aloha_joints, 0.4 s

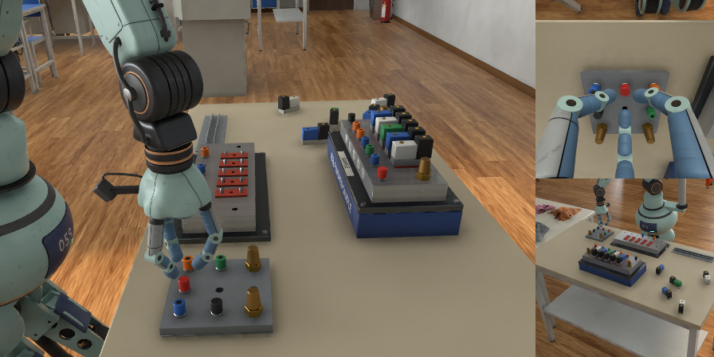R joints 37 19 122 11 32 -102, 303 -242 891, 0 1 -100, 55 83 0, 26, tips 0 -21 147, 18 11 146, -18 10 146. Torso joints 255. Base. Camera 381 -812 1294, 7 89 -44, 100 -9 -2
[0.645, 0.334, 2.135, 0.183, 0.560, -1.783, 0.18, 0.000, -0.021, 0.147, 0.018, 0.011, 0.146, -0.018, 0.010, 0.146, 0.255, 0.000, 0.000, 0.000]

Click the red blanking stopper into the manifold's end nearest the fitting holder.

[0.640, 0.355, 2.138, 0.182, 0.532, -1.779, 0.19, 0.000, -0.021, 0.147, 0.018, 0.011, 0.146, -0.018, 0.011, 0.146, 0.255, 0.000, 0.000, 0.000]
